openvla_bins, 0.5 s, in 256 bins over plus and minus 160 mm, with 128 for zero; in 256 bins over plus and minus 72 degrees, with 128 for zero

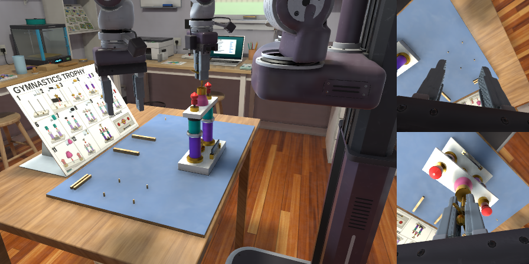R 10 -169 846, 0 91 40, 51 35 -79, 13. L -157 -55 612, 0 92 40, -90 17 -39, 53. Base. Camera 471, 0 -92 -40

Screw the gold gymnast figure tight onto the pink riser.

128 128 128 128 172 148 0 128 128 128 128 128 128 143 128 128 128
